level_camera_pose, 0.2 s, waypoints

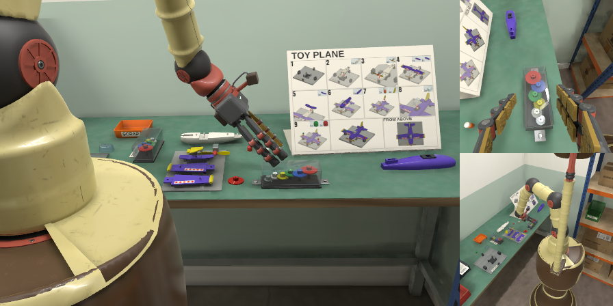R 95 431 925, 67 74 -6, -9 0 -100, 72. Camera 525, -2 43 90, 100 4 0
R524608481567574494491500400072

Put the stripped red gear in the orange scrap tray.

R519608482553585493488500401062
